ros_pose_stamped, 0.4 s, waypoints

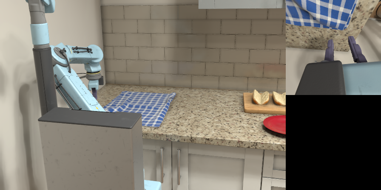R 471 267 1017, 0 -1 -100, -94 -34 0, 35. Base. Camera -974 -384 1541, 91 27 -32, 27 -96 -3
pose: {position: {x: 0.4705, y: 0.2673, z: 1.0166}, orientation: {x: 0.820, y: -0.573, z: 0.001, w: 0.003}}
gripper: {position: 0.0348}
base: {forward: 0.0000, left: 0.0000, turn_left: 0.000}

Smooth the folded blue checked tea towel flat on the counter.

pose: {position: {x: 0.4888, y: 0.2598, z: 1.0115}, orientation: {x: 0.862, y: -0.506, z: 0.001, w: -0.002}}
gripper: {position: 0.0388}
base: {forward: 0.0000, left: 0.0001, turn_left: 0.000}
